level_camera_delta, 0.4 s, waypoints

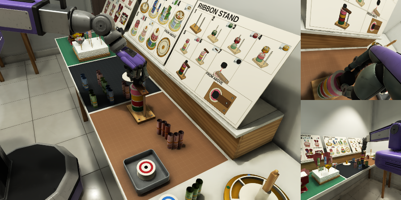R -52 457 724, -1 100 2, 93 2 -38, 24, tips 15 27 122, 25 66 123, 6 66 122, -8 28 66, -17 30 57. Base. Camera 616, 0 61 79, 100 0 0

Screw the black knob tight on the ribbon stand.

R501499500498608500485t502517495i498488497m500492498r500501498l500501500 B500500500
